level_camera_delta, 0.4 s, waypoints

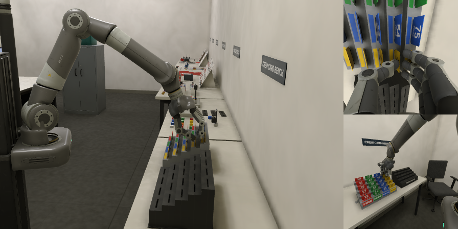R 108 409 1224, 45 89 -4, 89 -46 -7, 5, tips 0 -16 176, 30 13 178, 0 13 178, -30 13 178. Base. Camera 567, 1 26 97, 100 -2 0

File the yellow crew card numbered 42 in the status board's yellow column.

R500470500500500500506t500498500i500504500m500503500r500503500 B500500500
